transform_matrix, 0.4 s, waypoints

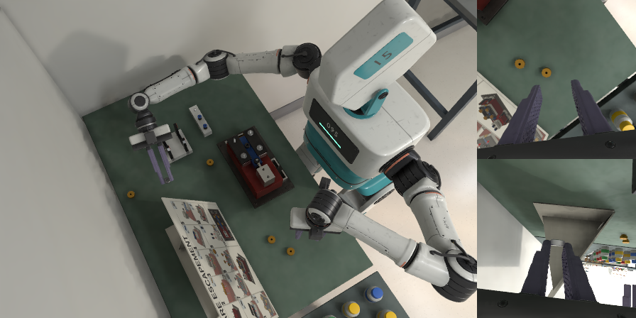R 610 -213 942, 17 87 -47, -98 19 0, 18. L 355 190 1008, 1 0 -100, -79 62 0, 45. Base. Camera 660 325 2118, -22 -36 -91, -84 54 -1
right matrix: -0.089 -0.982 0.168 0.610 -0.460 0.190 0.867 -0.213 -0.883 -0.001 -0.469 0.942; gripper: 0.018
left matrix: -0.616 -0.787 0.006 0.355 -0.787 0.616 0.002 0.190 -0.006 -0.003 -1.000 1.008; gripper: 0.045
base: 0.000 0.000 0.000

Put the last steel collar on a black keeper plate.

right matrix: -0.065 -0.990 0.123 0.619 -0.464 0.139 0.875 -0.181 -0.884 0.000 -0.468 0.942; gripper: 0.000
left matrix: -0.609 -0.793 0.006 0.353 -0.793 0.609 0.002 0.193 -0.005 -0.004 -1.000 1.008
base: 0.002 0.000 -0.044
